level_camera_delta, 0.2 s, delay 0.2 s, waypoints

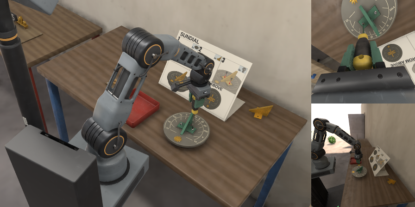R 195 923 1036, 0 100 1, -45 -1 89, 31. Base. Camera 1982, 2 67 74, 100 -3 0

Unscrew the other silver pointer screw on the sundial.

R500497500500499500469 B500500500
